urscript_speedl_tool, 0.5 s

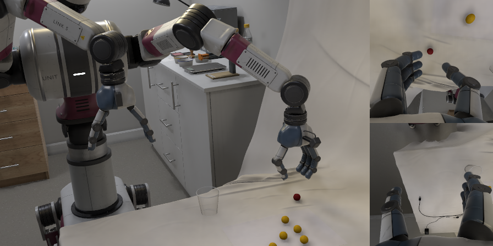R -192 376 1033, 0 100 0, 95 0 31, 126, tips 0 -75 145, 23 74 147, 0 74 147, -23 74 147. L 262 535 1099, -1 100 1, -95 0 -31, 41, tips 0 32 144, 23 -27 146, 0 -27 146, -23 -27 146. Camera 622, -3 32 95, 100 8 0

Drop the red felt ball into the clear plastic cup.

speedl(in_tool([0.000, 0.000, 0.000, 0.00, 0.00, 0.00]), a=5) # right
rq_move(0) # right
set_thumb([0.000, 0.000, 0.000]) # right
set_index([0.000, 0.000, 0.000]) # right
set_middle([0.000, 0.000, 0.000]) # right
set_ring([0.000, 0.000, 0.000]) # right
speedl(in_tool([0.007, -0.002, 0.041, 0.00, 0.00, 0.00]), a=5) # left
rq_move(164) # left
set_thumb([0.000, -0.005, -0.001]) # left
set_index([0.000, -0.002, 0.000]) # left
set_middle([0.000, -0.002, 0.000]) # left
set_ring([0.000, -0.002, 0.000]) # left
